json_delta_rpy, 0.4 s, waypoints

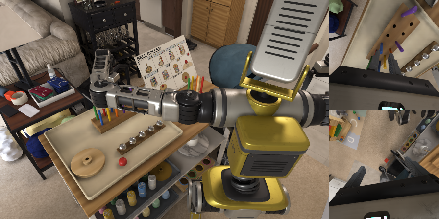R 298 -358 294, 0 0 -100, 0 100 0, 110. L 395 584 170, 0 0 -100, -39 -92 0, 25. Base. Camera -483 281 858, 74 2 -67, 3 -100 0

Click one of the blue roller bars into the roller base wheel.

{"right": {"position": {"x": 0.1, "y": 0.0, "z": -0.1}}, "left": {"position": {"x": -3.2, "y": 8.4, "z": -53.7}, "rotation": {"roll": 0.0, "pitch": 0.0, "yaw": 0.6}}, "base": {"forward": -0.1, "left": 0.0, "turn_left": 0.0}}
